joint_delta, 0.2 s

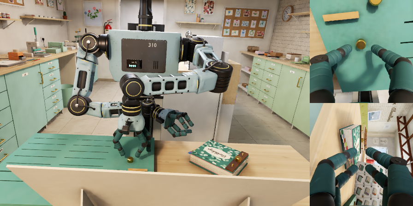R joints 20 15 -92 110 -57 -48 76, 303 187 69, 68 72 -12, 7 10 99, 13, tips 18 -14 131, 19 15 131, -19 15 131, -19 -14 131. L joints 77 12 -88 86 -103 88 -22, 447 -19 54, 0 0 -100, -11 -99 0, 32, tips 19 24 131, 19 -24 131, -19 -56 131, -19 56 131. Torso joints 686. Base. Camera 1062 40 441, -94 2 -33, 0 100 4

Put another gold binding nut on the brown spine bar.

R500499500501501499498499t500500500i500500500m500500500r500500500 L497501497500497496500500t500500500i500499500m500500500r500500500 B500500500
